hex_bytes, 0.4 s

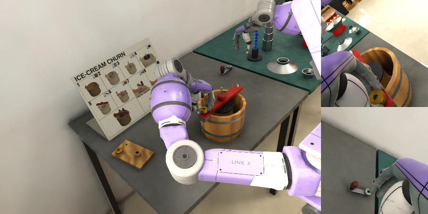R 288 596 1130, 0 100 0, -42 0 91, 47, tips 15 16 124, 24 77 125, 7 78 125, -10 40 66. L 63 613 757, 0 100 0, -86 0 -51, 20, tips 15 -30 124, 24 -66 125, 7 -64 125, -10 -43 56. Base. Camera 1557, -9 61 79, 99 14 0

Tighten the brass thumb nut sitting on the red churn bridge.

800800800800800800831800800800800800800800800800800800800800800800800800800A0B8038F581B8067398117FE747812800809831800800800
